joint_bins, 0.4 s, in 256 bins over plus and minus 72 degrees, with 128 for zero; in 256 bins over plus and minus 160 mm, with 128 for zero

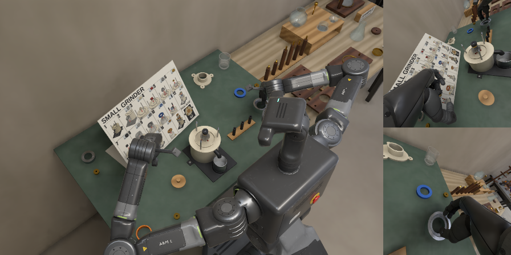R joints 114 76 -121 132 -132 86 -73, 400 -372 858, 0 0 -100, 69 -72 0, 30, tips 15 25 125, 23 70 126, 6 69 125, -10 40 66, -22 39 59. L joints 76 68 -47 124 92 -78 10, 409 221 1003, 0 0 -100, -70 71 0, 30, tips 16 -16 107, 16 -78 108, 6 -44 74, -10 -40 66, -21 -39 60. Torso joints 230. Base. Camera -160 529 2078, 44 -37 -82, -65 -76 -1

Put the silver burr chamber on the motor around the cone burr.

128 127 128 128 128 128 129 81 128 128 128 128 128 128 128 128 128 128 128 128 128 128 128 128 128 128 128 128 128 128 81 128 128 128 128 128 128 128 128 128 128 128 128 128 128 128 128 128 128 128
